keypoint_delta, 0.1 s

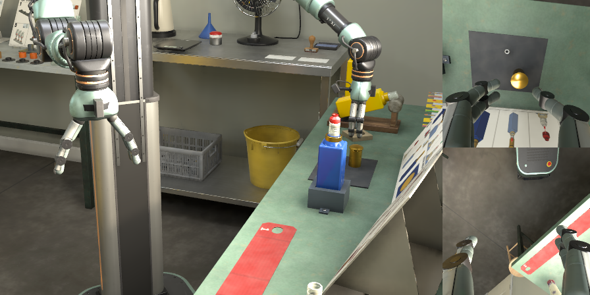R -237 436 1087, 0 100 0, 91 0 42, 126, tips 0 -75 146, 12 74 147, -12 74 147. L 401 566 1674, -1 100 0, 31 0 95, 53, tips 0 35 145, 12 -35 146, -12 -35 146. Base. Camera 690, 0 35 94, 100 -1 0

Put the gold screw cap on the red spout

R500500500 L503521506501500500505501499t500500500i500500500m500500500 B500500500
